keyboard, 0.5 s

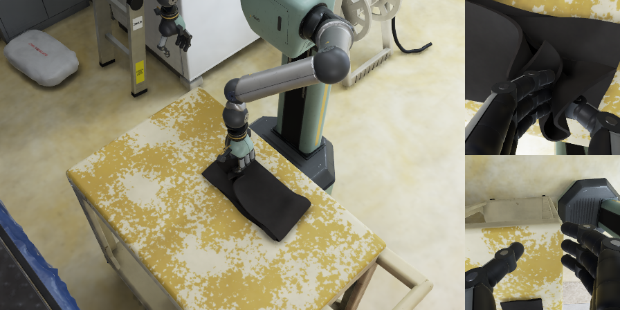R -228 1326 1446, 0 100 0, 74 0 67, 45, tips 0 -32 145, 23 31 147, 0 31 147, -23 31 147. L 5 1444 1016, 6 100 -8, -73 10 68, 4, tips 0 26 143, 23 5 144, 0 5 144, -23 5 144. Camera 2355, -1 81 59, 100 1 0

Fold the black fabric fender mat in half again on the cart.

L> a2 f13 w1 x4
